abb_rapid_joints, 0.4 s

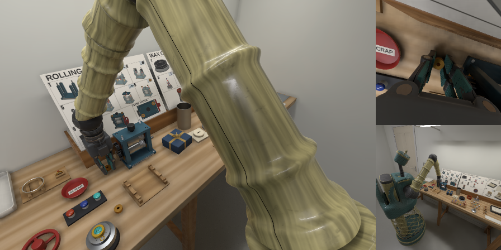R joints 139 -8 23 102 -15 -38 15, 702 46 25, 0 0 -100, 33 -94 0, 22. Torso joints 552. Base. Head -26 35. Camera 130 -38 567, 73 -35 -58, -44 -90 0
MoveAbsJ [138.9,-8.4,23.2,102.1,-14.7,-37.9,15.4], vmax, fine, tool0;
g_MoveTo 21.8;
Set_torso [552.3];
Set_base [0.0,0.0,0.0];
Set_head [-25.8,35.4];

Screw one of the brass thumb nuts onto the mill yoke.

MoveAbsJ [142.4,-6.9,24.5,102.0,-14.3,-41.9,15.1], vmax, fine, tool0;
g_MoveTo 14.0;
Set_head [-25.7,35.4];
